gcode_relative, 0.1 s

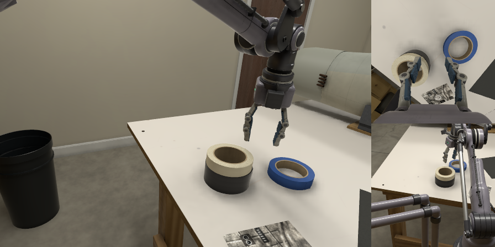R 593 -307 114, 15 2 -99, 9 -100 -1, 58. Camera 29 -284 368, 87 28 -40, 33 -94 6

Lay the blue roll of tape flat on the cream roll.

G91 G1 X5.5 Y-10.4 Z-12.5 A-0.1 B-0.4 C0.0 S57.6
